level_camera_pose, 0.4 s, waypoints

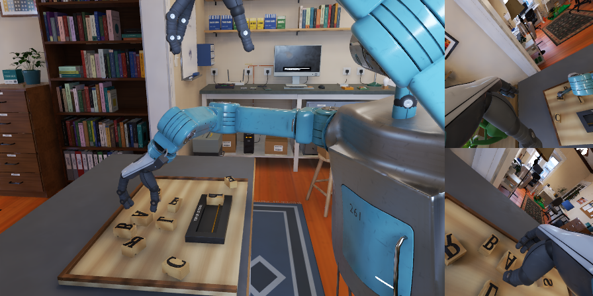R -201 360 713, 0 100 0, -95 0 32, 53, tips 15 12 125, 21 81 125, 4 81 126. L -15 -3 536, 0 100 0, 96 0 28, 96, tips 15 12 123, 21 -106 124, 4 -106 125. Base. Camera 1280, 0 29 96, 100 1 0
R450590428500600500405500532053t500500500i500500500m500500500 L496499384500600500596500528096t500500500i500500500m500500500 B500500500

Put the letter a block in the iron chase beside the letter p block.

R450596428500600500405500531053
